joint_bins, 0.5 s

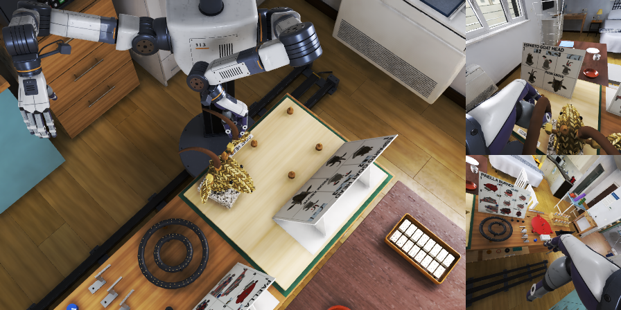R joints 11 109 29 96 107 -90 15, 416 -467 520, 0 0 -100, 100 0 0, 96, tips 15 -12 123, 21 106 124, 4 106 125, -13 107 122, -28 104 102. L joints 131 3 -109 120 -77 100 20, 414 39 303, 50 -5 -87, -8 -100 2, 4, tips 15 -33 124, 16 -58 125, 6 -45 63, -10 -42 56, -22 -42 51. Torso joints 744. Base. Camera 1119 -25 1636, -43 3 -90, 10 99 -1

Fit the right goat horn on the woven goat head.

128 128 128 128 128 128 128 255 128 128 128 128 128 128 128 128 128 128 128 128 128 128 128 118 141 128 140 75 107 76 0 128 128 128 128 128 128 128 128 128 128 128 128 128 128 128 129 128 128 128
